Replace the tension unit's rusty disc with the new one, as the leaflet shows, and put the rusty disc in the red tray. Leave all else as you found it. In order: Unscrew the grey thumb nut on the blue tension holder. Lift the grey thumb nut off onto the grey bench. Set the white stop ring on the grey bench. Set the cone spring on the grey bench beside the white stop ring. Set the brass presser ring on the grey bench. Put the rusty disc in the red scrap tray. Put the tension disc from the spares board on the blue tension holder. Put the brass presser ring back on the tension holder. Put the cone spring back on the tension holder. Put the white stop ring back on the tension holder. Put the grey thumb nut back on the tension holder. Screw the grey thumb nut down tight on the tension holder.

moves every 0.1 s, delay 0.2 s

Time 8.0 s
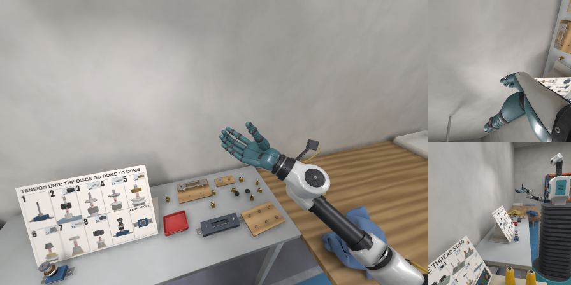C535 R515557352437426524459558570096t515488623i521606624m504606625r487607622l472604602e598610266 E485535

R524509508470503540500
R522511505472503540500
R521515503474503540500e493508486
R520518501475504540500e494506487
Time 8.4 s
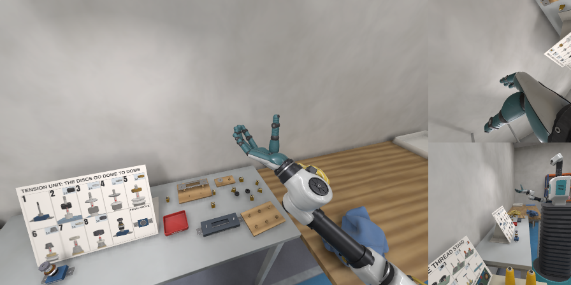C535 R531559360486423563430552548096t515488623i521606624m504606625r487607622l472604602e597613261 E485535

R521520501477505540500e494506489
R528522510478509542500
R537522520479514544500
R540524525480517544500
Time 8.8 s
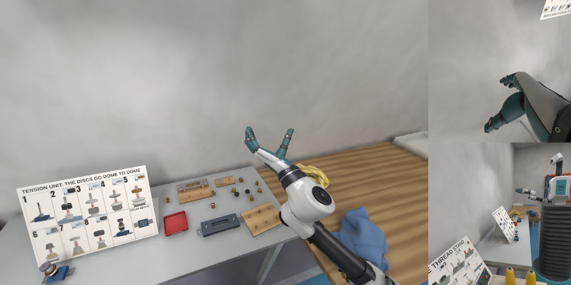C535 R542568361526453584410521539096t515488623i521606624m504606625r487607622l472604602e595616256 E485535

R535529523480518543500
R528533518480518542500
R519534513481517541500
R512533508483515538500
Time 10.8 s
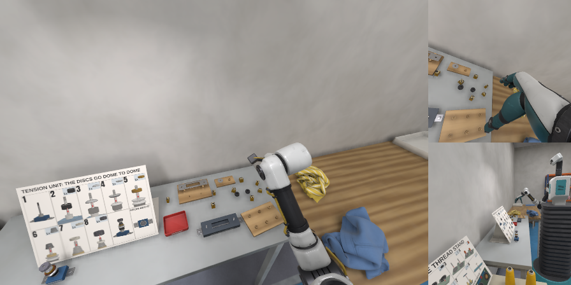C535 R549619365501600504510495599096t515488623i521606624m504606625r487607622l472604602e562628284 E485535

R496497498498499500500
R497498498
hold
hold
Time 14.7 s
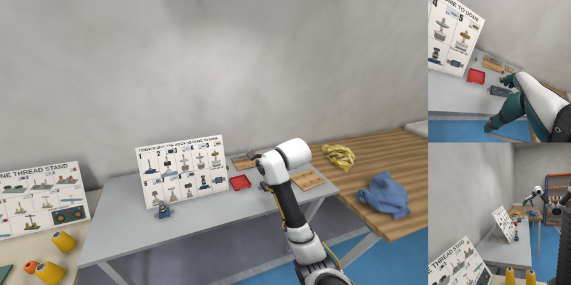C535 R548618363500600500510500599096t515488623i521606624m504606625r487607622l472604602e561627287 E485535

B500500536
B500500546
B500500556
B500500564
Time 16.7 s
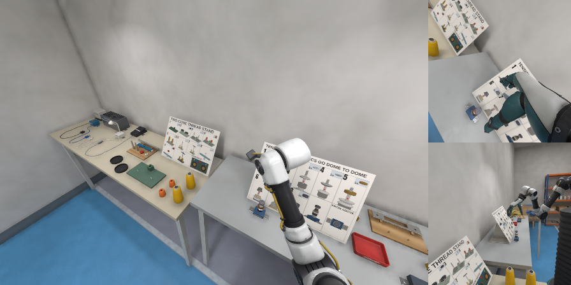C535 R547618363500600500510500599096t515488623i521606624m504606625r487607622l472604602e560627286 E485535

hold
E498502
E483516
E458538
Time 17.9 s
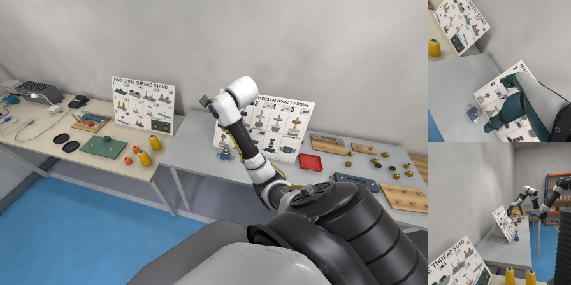C550 R507613375500600500480500598096t515488623i521606624m504606625r487607622l472604602e541623306 E468550

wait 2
Rr500499500
Ri501500500m501500500r500480501l501492504
Ri502500500r501448487l503463506
Ri502500500m502500500r502437457l507439486
Rr502458447l506447460
Rr502486461l505473456
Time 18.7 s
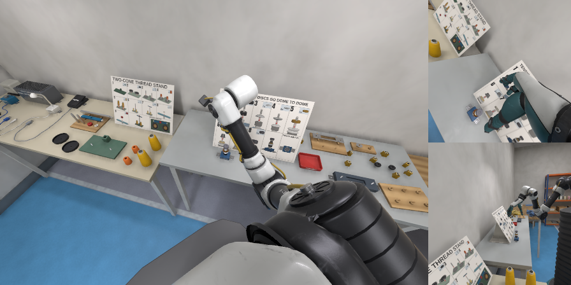C550 R507613375500600500480500598096t515488623i522605624m505606625r488567616l474579609e541623306 E468550

Rr501499487l501496474
Rr500500498l500500491
R499499499t500501500i501499500m500499500r500500498
R500501499500503500500r500501497l500500498
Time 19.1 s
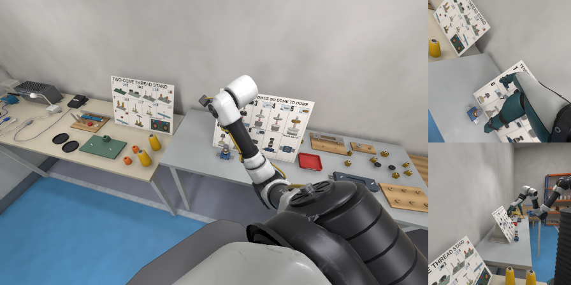C550 R507613375500600500480500598096t515488623i523606624m506606625r490540569l479539564e541623306 E468550

R500503498500507500500i500498501l500501497
R500505498500510500500t500502501m500498500l500500498
R500506498500511500500t500504501i500496501m500496500l500500498
R500508498500512499500t500508502i500495501m500498500r500500499
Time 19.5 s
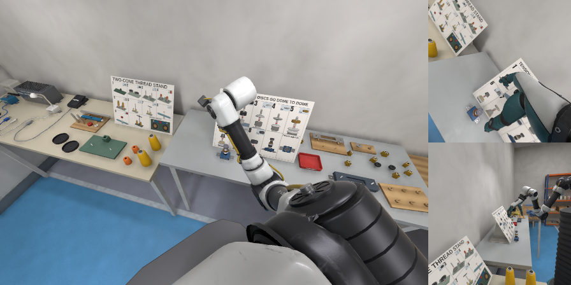C550 R507615375500600500486500599096t515489623i524604625m506605625r490540567l479539561e539623305 E468550

R501510498500513499500t500505501i500497500m500496500
R500511498500514500500t500510502i500497501m500495501
R501511498500515500500t500521502i499491502m500489501r500500497l501501498
R501511498500516500500t500502500i500499500m500498500r500500501l501500500
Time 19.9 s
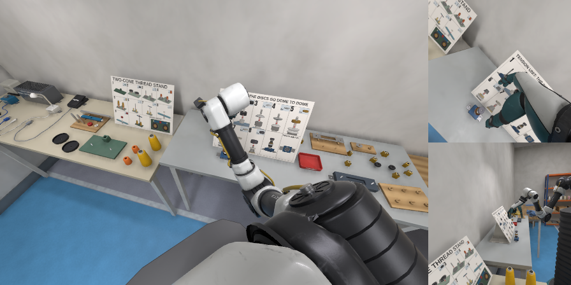C550 R508618375500600499503501600089t515496625i524599626m506601625r490540566l478539560e532626301 E468550

R502511498500516499500t500513500i500493500m500493499r500500499l500500498
R502511498501517499500t500491498i501503498m500499499r500500502l500500501
R502512498501517499500t500495498i500500499m500496500
R502512498500518500500t500494498i500500499
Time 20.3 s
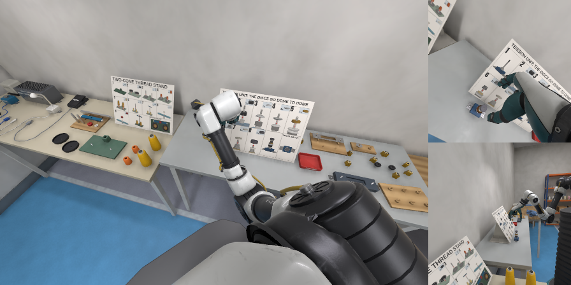C550 R508623374500600499525501597069t515509626i523593627m506593625r490540565l479539558e526628297 E468550

R502512498500518500500t500500499i500496500m500495500
R502512498500517500500t500503500i500496500
R502513497500517500500t500505500i500496500m500495500
R502512497500517500500t500505500i500496500
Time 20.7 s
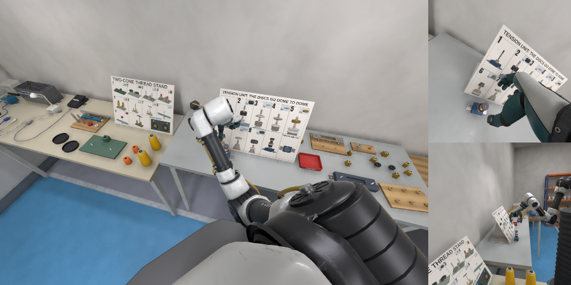C550 R509629374500600500548500588072t515503624i524592626m506589625r490540566l479539559e521629294 E468550

R502511498500517500500t500505500i500496500m500495500
R502511498500516500500t500504500i500496500
R501512498500516500500t500505500i500496500m500496500
R501511498500515499500i500496500
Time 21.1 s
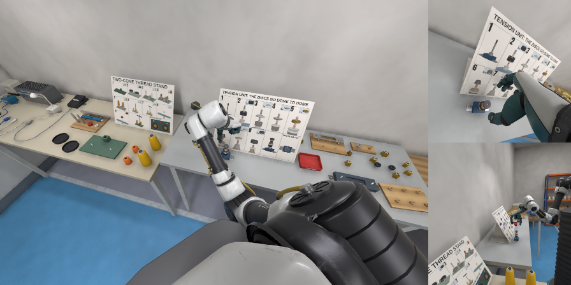C550 R510634374499600500567501574061t515509624i524587626m506584625r490540566l479539559e518629293 E468550

R501509498500514499500t500504500i500495500m500496500
R501508498500513500500i500495500
R501508499500512500500t500511499i500495500m500494499r500500499l500500499
R501507499500510500500t502526495i499488499m500487497r500500497l500500497
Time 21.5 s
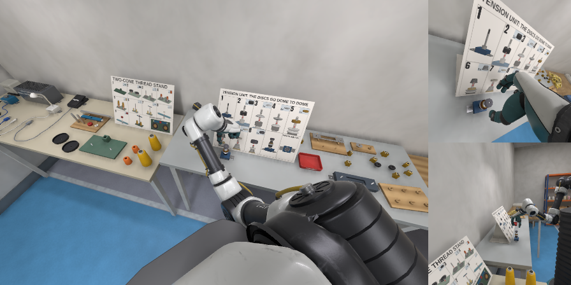C550 R511639373500600500581500559052t515514624i523581626m506580625r490540566l479539559e515629293 E468550

R501505499500508500500t500506499i500496499m500496499r500500499l501500500
R501502498500505500500t499492501i500501500m500504501r500500501l500500501
hold
Rl500500501
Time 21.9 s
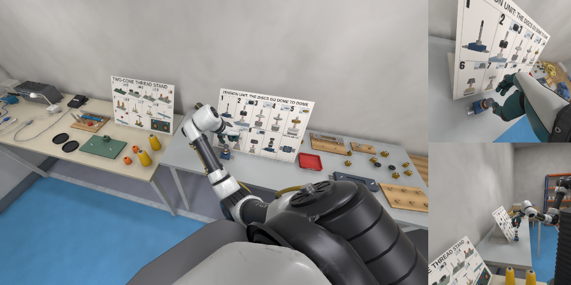C550 R511642373500600500588500548028t516529622i523573625m506571624r490540565l479539558e515628293 E468550

hold
hold
R499502499
R498507499
R498511499
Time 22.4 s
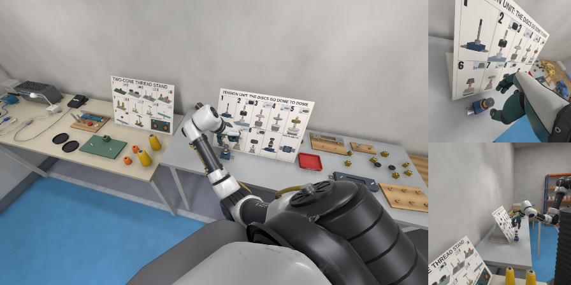C550 R512642373500600500588500547045t515517624i523577625m506578625r490540566l479539559e515628294 E468550

R499512498
R499513498
R498514498
R498512499
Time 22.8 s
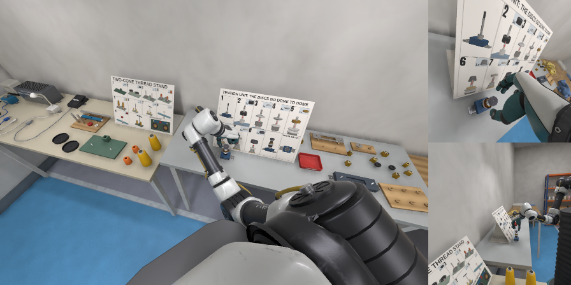C550 R511647373500600499588500547046t515517624i523577625m506578625r490540566l479539559e515629292 E468550

R499509499
R499504499
hold
hold
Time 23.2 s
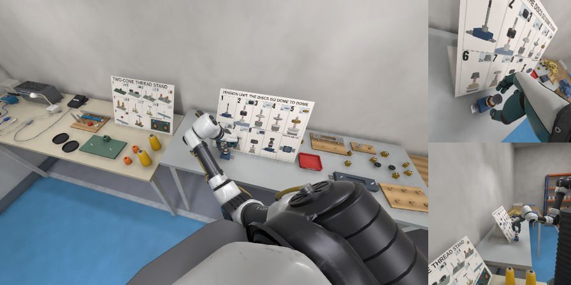C550 R511652373500600499588500547046t515517624i523577625m506578625r490540566l479539559e515630290 E468550

R500498499t500505500i500495500m500495500
hold
Rt500505500i500495500m500495500
Rt500504500i500495500m500495500
Rt500504500i500495500m500495500
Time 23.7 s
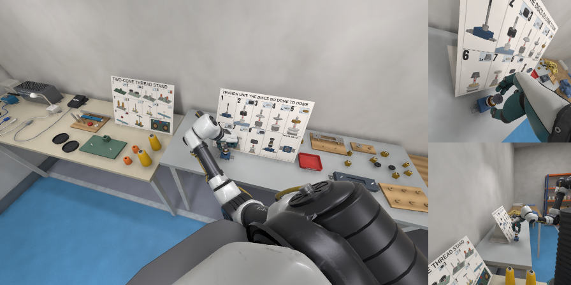C550 R511652373500600500588500547037t515521624i523572625m506573625r490540566l479539559e515630290 E468550

Rt500504500i500495500m500495500
Rt500504500i500495500m500495500
Rt500504500i500495500m500495500
Rt500504500i500499500m500495500
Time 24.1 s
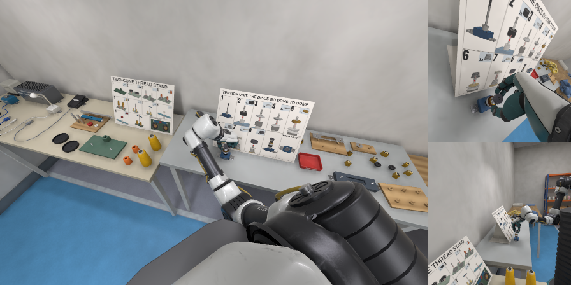C550 R511652373500600500588500547027t515525624i523567625m506567625r490540566l479539559e516630290 E468550

Rt500504500m500495500
Rt500505500m501500500
Rt501505499i500495499m500497499
Rt501515495i499490497m500492496r500500498l500500498
R499499499t503524491i498485496m499486494r500500497
Rt503526490i498484495m499485493l501500497
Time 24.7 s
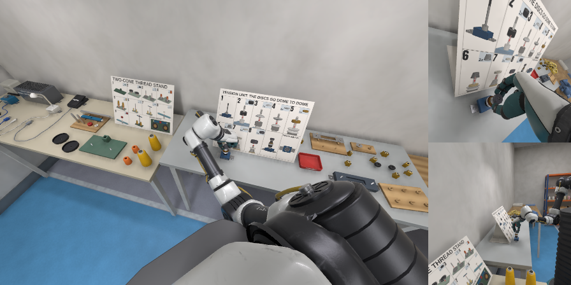C550 R511652373500600500588500547020t515530625i524565626m506564626r490540566l479539559e515630290 E468550

Rt502518494i498489497m500489496r500500497
Rt502517494m500490496r500500497l501501497
hold
Rt503520493i498488496m500488495r500500497l500500498
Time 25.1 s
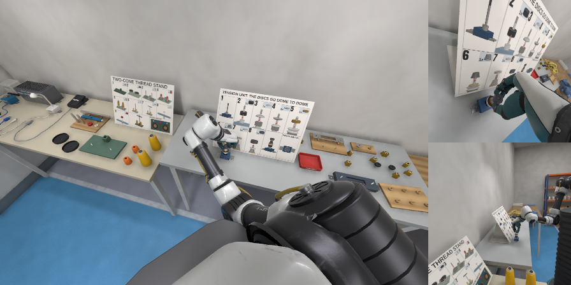C550 R511652373500600500588500547017t515531624i524563626m506563625r490540562l479539556e515630290 E468550

Rt503523491i498487495m500487494l500500498
R499498499500498500500t504525490i498486495m499486494r500501497l500500498
R499498499500495500500l500501498
R500498499500490500500t503522492i498488496m499487495r499501498
R500498499500485500500t502516495i498490497m501490496r499501498l500501499
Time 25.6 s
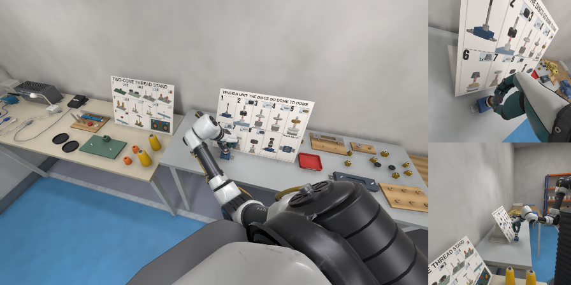C550 R511652373500600499587500549017t515532624i524563625m506563625r491541558l479540553e515630290 E468550

R500498499500482500500l500501499
R499497499501481500500r500501499
R499497499501481500500t500517494m500491496r500502499
R499497499500481500500t500519494i498489497
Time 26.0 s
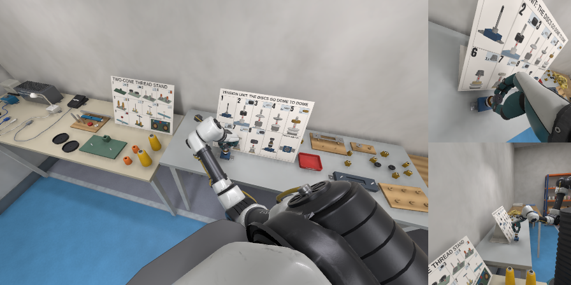C550 R511652373500600499576500565017t517531624i524564625m506562625r490542556l478541551e518631287 E468550

R499497499500481500500t500521492i498488496m499489495
R499497499500481500500t499519494i498489497m499490496
R499497499500481500500t500521492i498488496m500489495
R499498499500482500500t500524491i498486495m500488494
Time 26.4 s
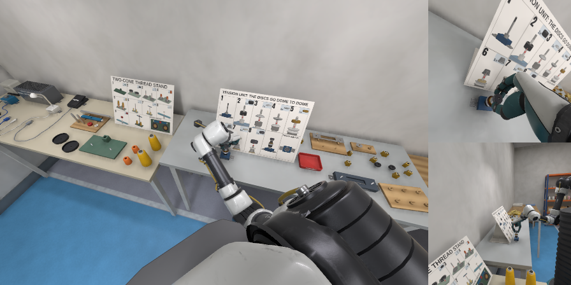C550 R511652373500600499556500583017t517531624i524564626m506562625r490543556l478542551e524633283 E468550

R499498499500481500500t500525490m500487494
R499498499500481501500
R499497499500481501500t500522492i498488496m500489495
R499497499501482500500t500519493i498489496m500490495
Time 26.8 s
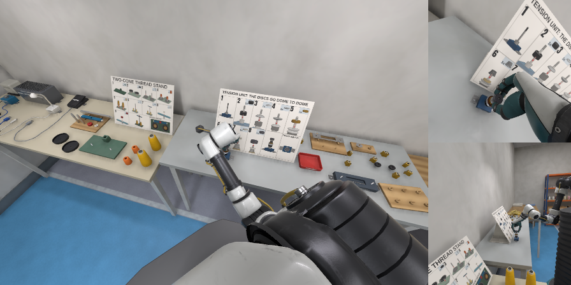C550 R511652373501600499533500595016t516531624i524563625m506562625r490543556l478542551e530634281 E468550

R499497500501481500500t500521492i498488496m500489495
R499498500500481500500t500524491i498487496m500488495
R500497499500481500500t501526490
R500498499500482500500
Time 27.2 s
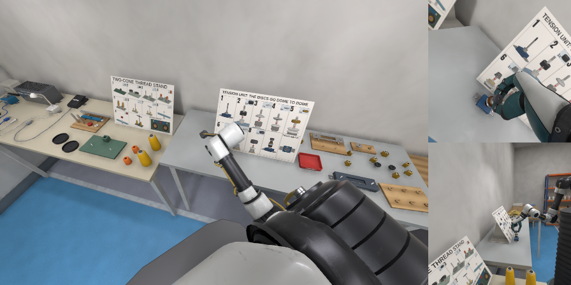C550 R511652373501600500507500600017t515531624i524563625m506562625r490543556l478542551e539633281 E468550

R500498499500481500500i498487495m500487494
R499498499500481500500
R499498499500481500500
R499498499500482500500
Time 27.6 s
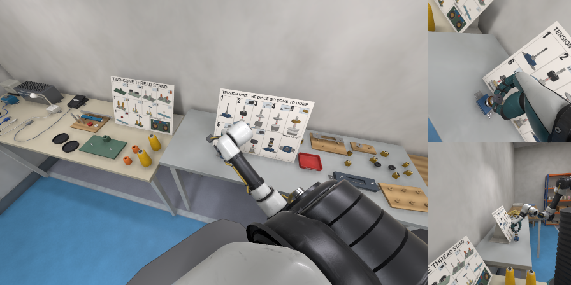C550 R512652373501600500481500598016t515531624i524563625m506562625r490543556l478542551e550631282 E468550

R500498499500481500500t500518494i498491497m500491496
R500498499500481501500t501520493i498490497m500490496
R500498499500481501500t501519494
R499498499500481500500t501521492i498489496m499489495
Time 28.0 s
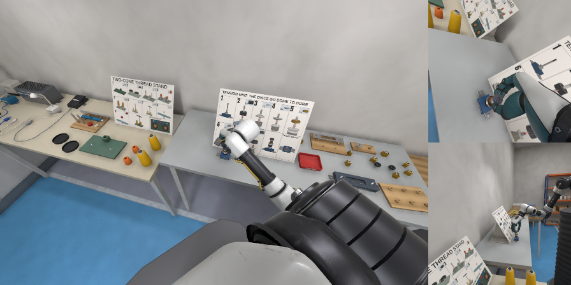C550 R512652373501600500456500590017t515531624i524563625m506563625r490543556l478542551e560627285 E468550

R499498499500482500500t501524491i497487496m499487494
R499498499500482500500t502525490i497487495
R500498500500481500500t501523492i497488496m500488495
R500498500500481500500t501525490i498487495m500487494
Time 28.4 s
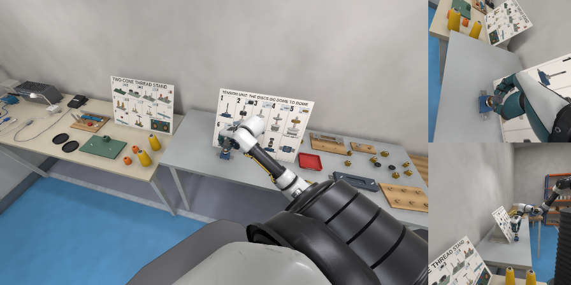C550 R512652373501600500435500576016t515531624i524563625m506562625r490543556l478542551e569621289 E468550

R500498500500481500500t501522492i498488496m500488495
R499498500500481500500t501525490i498487495m500487494
R499498500500481500500
R499498499500481500500
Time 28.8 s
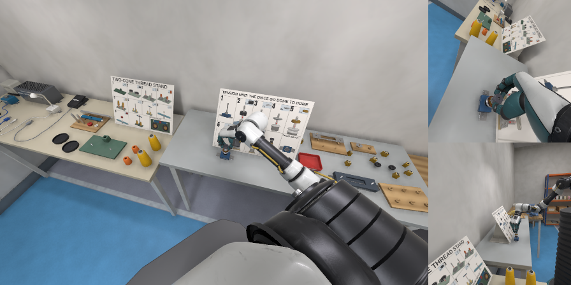C550 R512652373501600501417500556016t515531624i524563625m506562625r490543556l478542551e574616294 E468550

R499498499500481500500t500518494i498491497m500491496
R499498499499482500500t501520493i498490497m500490496
R499498500499482500500t500517494i498491497m500491496
R499498500500481500500
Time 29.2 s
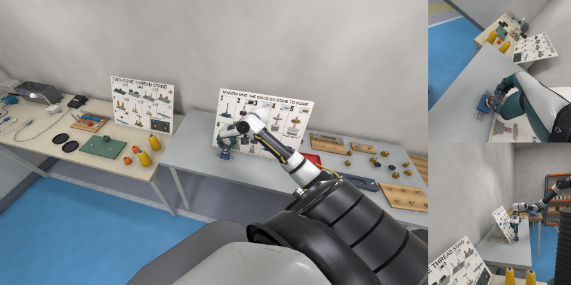C550 R512652373501600501405500533017t515531624i524563625m506562625r490543556l478542551e574613298 E468550

R499498500500481500500
R499498500500481500500
R499498500500481500500t501520493i498489497m500490496
R499498500500481500500t501523491i498488496m500489495
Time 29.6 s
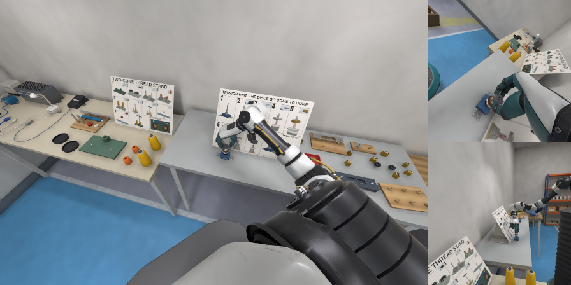C550 R512652374500600500400500507017t515531624i524563625m506562625r490543556l478542551e571612303 E468550

R499498499500483500500t501526490i498487495m500488494
R499498499500487500500
R499498499500492500500
R499497499500496499500t501523492i498489497m499489496
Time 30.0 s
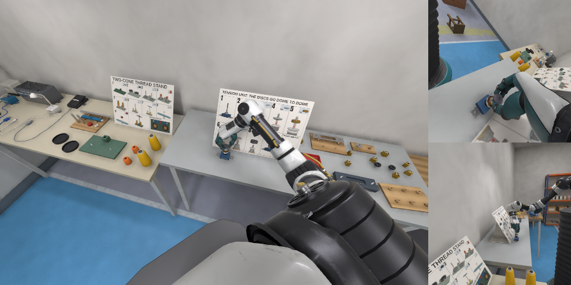C550 R512652374500600501402500483016t515531624i524562625m506562625r490543556l478542551e565612308 E468550

Rt500519494i498491498m499491497
Rt500518494m500492497
Rt500520493i497490497m500490496
Rt500514496i498493498m500493497
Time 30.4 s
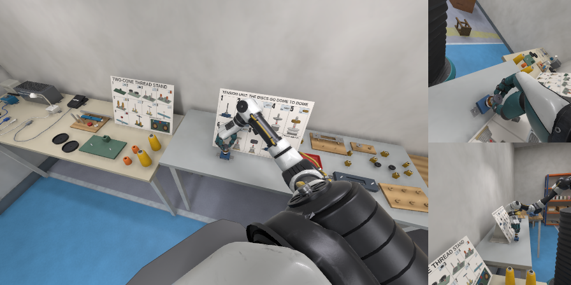C550 R512652374501600500403501477017t515530624i524562626m506562625r490543556l478542551e563613309 E468550

Rt500505499i500498499m500498499
Rt500499500i501501500m500501500
Rt500497500i501503500m500503500
Rt500496500i500505500m500505500
Rt500488500i500513500m500513500r500498504l500499504
Rt500491500i499510500m500511500r500499503l500499503
Rm500507500r500498507l501498506
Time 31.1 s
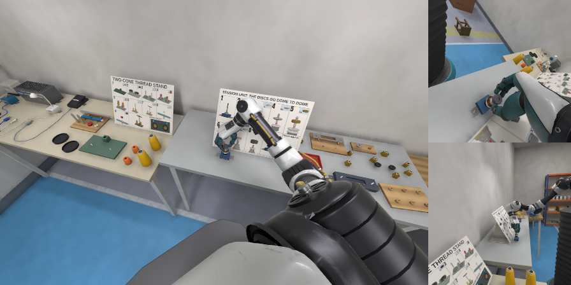C550 R511652374501600500403501477026t515526624i525567626m506567625r490543556l478542551e563613309 E468550

Rm500501500r500499504l500499503
Rr500500504l500500503
R500499499500501500500r500500502l500500502
R500499499500508500500r500500502l501499502
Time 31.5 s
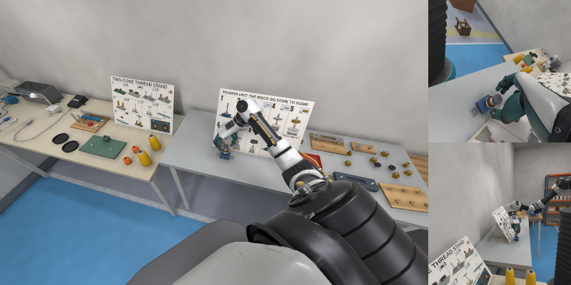C550 R512652374501600500403501477042t515518624i524576626m506576625r490541562l478540557e563613309 E468550

R500499499500516500500l501499502
R500499498500526500500r500499501
R500498498501534500500r500499501
R500498498501539500500r500499501
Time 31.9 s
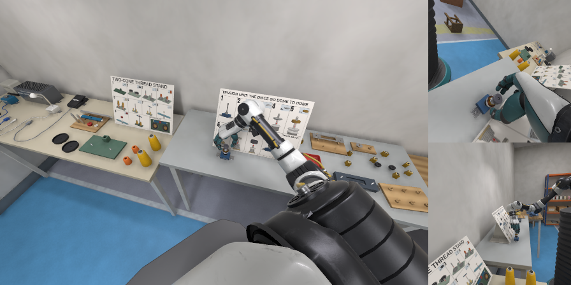C550 R512652374501600500400501492043t515518624i524576626m506575625r490541565l479539559e566612307 E468550

R499498499501540501500
R498499499500540501500
R498499499500539500500
R498499500500539500500
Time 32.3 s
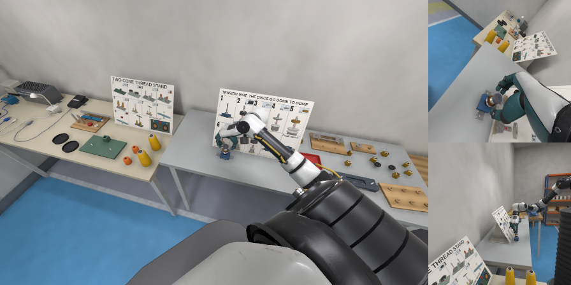C550 R512652374501600500410500543043t515518624i524576626m506575625r490540566l479539560e574613298 E468550

R499499500500540500500
R499499499500540500500
R499499499500541499500
R499499499500540499500
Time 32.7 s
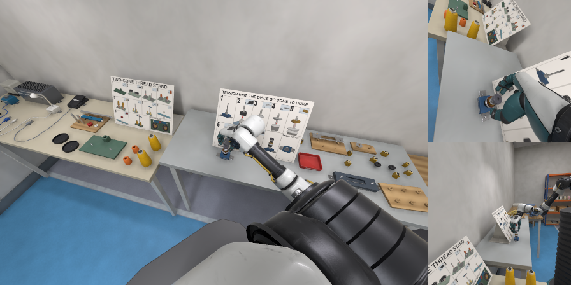C550 R512652374500600500445500584043t515518624i524576626m506575625r490540566l479539560e569621289 E468550

R499500499500540499500
R499500499499540499500
R498500499499540499500
R498499500499540499500
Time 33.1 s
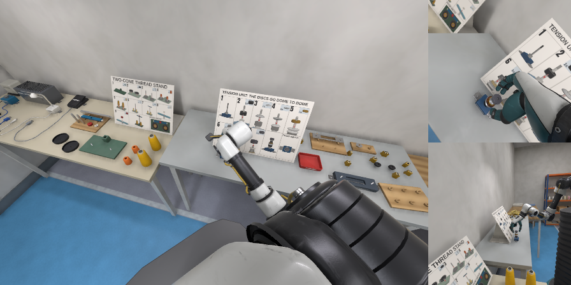C550 R512652373499600500497499600043t515518624i524576626m506575625r490540566l479539560e549631282 E468550

R498500499499540499500
R499499499499540499500
R499499499499540499500
R499499499500540499500
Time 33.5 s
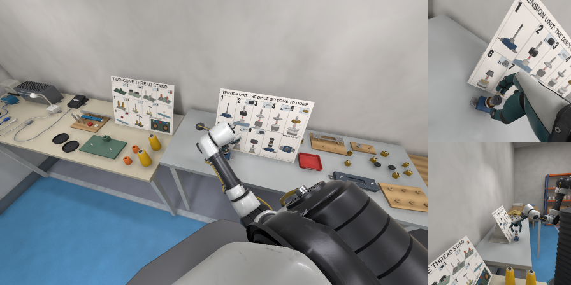C550 R512652373499600500550500587043t515518624i524576626m506575625r490540566l479539560e530634282 E468550

R498499499500538499500
R498499499500532500500
R498498499499524500500
R498499498499513500500
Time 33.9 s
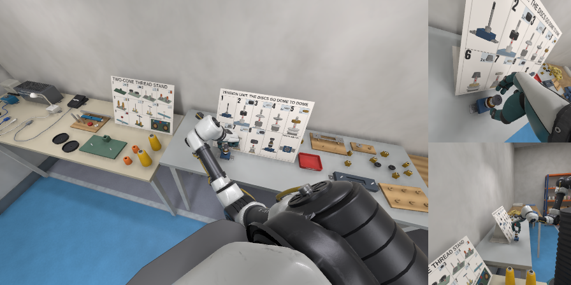C550 R512652373500600500587500549043t515518624i524576626m506575625r490540566l479539560e518631289 E468550

hold
hold
R499498498500500500500
Rt500505500i500495500m500495500
hold
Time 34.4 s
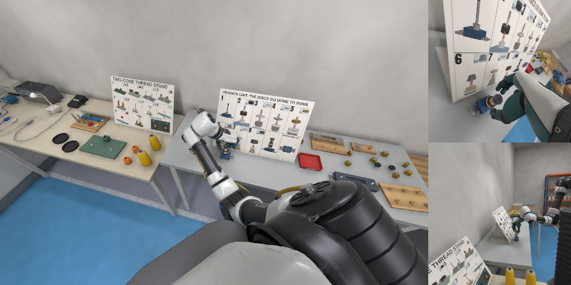C550 R511652373500600500594500534043t515518624i524576626m506575625r490540566l479539560e514628293 E468550

Rt500505500i500494500m500495500
Rt500504500i500494500m500495500
Rt500504500i500494500m500495500
Rt500504500i500494500m500495500
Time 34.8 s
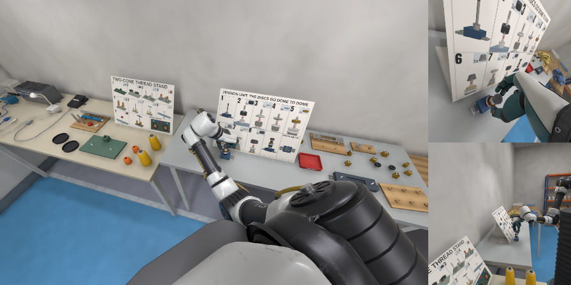C550 R511652373500600500594500534032t515523624i524570626m506570625r490540566l479539560e514628293 E468550

Rt500504500i500494500m500495500
Rt500504500i500499500m500495500
Rt500504500m500499500
Rt500504500
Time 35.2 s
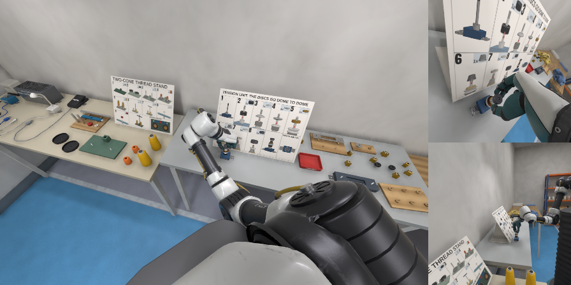C550 R511652373500600500594500534022t515527624i524564626m506564626r490540566l479539560e514628293 E468550

Rt500506498i499493498m500495498l500500499
Rt501513496i498489497m500490496r500500497l500500498
Rt501519493i498486496m500487495l501500497
Rr500500497
Rt501516495i498489497m500491496r500500497l501501497
Rt501513496i498491497m500493497r500500497
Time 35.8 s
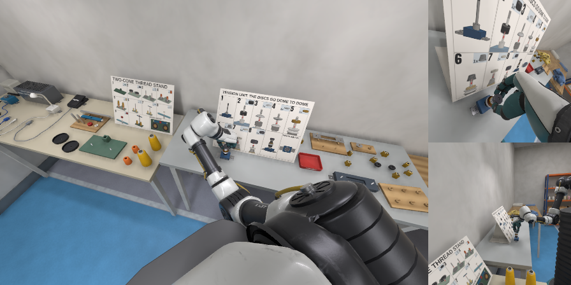C550 R511652373500600500594500534017t516530624i524563625m506562625r490540564l479539558e514628293 E468550

R499498499500497500500t501514496m500492497r500500497l500500498
R499498499500492500500t501517495i498489497m499491496r500500497l500500498
R499498499500487500500t501519494m499490496l500500498
R499498499500484500500t501520493i498488496m499489495r500501498l500501498
